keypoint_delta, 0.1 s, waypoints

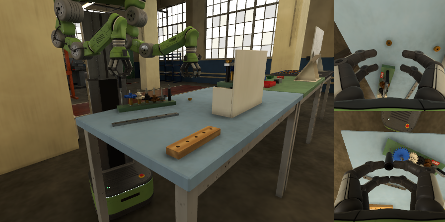R -234 80 945, -2 100 -1, 66 2 75, 13, tips 19 -15 131, 18 14 132, -18 7 128, -18 -7 128. L 143 113 1159, -1 100 0, 57 0 -82, 50, tips 18 33 132, 18 -33 132, -18 -32 132, -18 33 131. Base. Camera 1118, -1 27 96, 100 3 0

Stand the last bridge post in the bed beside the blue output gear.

R500503500509501510492501491t500505498i501493497m500499499r500501500 L500500500502500497497500504t500500500i500500500m500500500r500500500 B501501500
